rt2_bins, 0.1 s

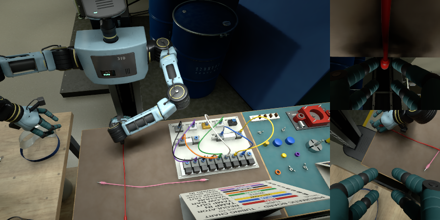R 418 -241 1139, -17 39 -90, 91 41 0, 18, tips 19 -17 131, 19 17 131, -19 17 131, -19 -17 131. L 273 -14 886, -71 0 -70, -1 -100 0, 18, tips 18 17 131, 19 -16 131, -19 -17 131, -19 17 131. Base. Camera 853 103 1786, -56 11 -82, 16 99 3

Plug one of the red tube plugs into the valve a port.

0 128 128 128 128 128 128 214 128 128 128 128 128 128 128 128 128 128 128 128 128 128 128 128 128 128 236 128 128 128 128 128 128 128 128 128 128 128 128 128 128 128
